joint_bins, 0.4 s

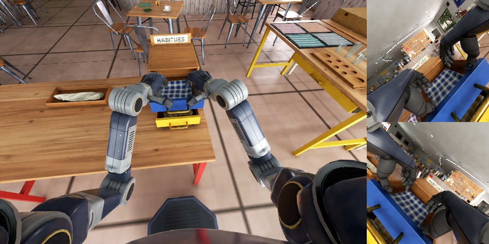R joints 30 36 -48 113 19 -70 14, 555 -85 266, 44 16 -88, 83 30 47, 35, tips 15 22 125, 21 72 126, 4 72 126, -13 72 122, -27 74 109. L joints -5 29 -15 111 5 -74 4, 556 36 266, 44 -16 -88, -83 30 -47, 35, tips 15 -22 124, 21 -72 125, 4 -72 125, -13 -72 122, -28 -74 109. Torso joints 591. Base. Head -6 54. Camera 106 -8 662, 58 -6 -81, -10 -100 0

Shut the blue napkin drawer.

126 138 134 136 134 112 133 102 128 126 128 128 129 128 128 129 128 128 130 128 128 129 128 127 137 129 137 130 111 130 100 128 129 128 128 127 128 128 127 128 128 127 128 128 127 128 128 128 128 128 128 128
